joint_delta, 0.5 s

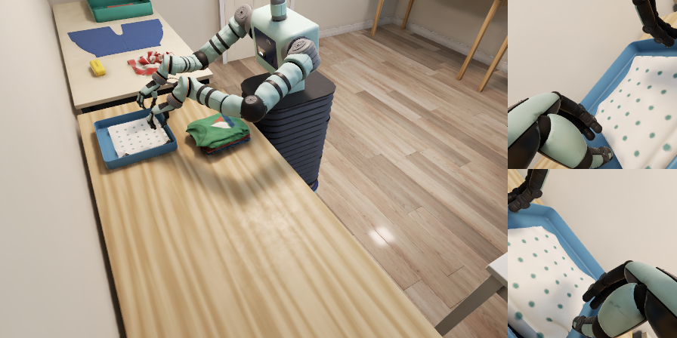R joints 55 23 -30 91 40 -92 65, 639 -85 89, 21 0 -98, 97 11 21, 20, tips 13 23 104, 18 56 105, 3 56 105. L joints 74 40 -63 92 52 -80 90, 636 73 91, 22 -1 -98, -97 10 -22, 19, tips 13 -23 104, 18 -55 105, 3 -55 105. Torso joints 208. Base. Camera 789 1158 851, -34 -63 -69, -89 46 1

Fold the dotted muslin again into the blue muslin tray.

R556486548488602378510501t500500500i500500500m500501500 L560514518488636449471500t500500500i500500500m500500500 B500500500
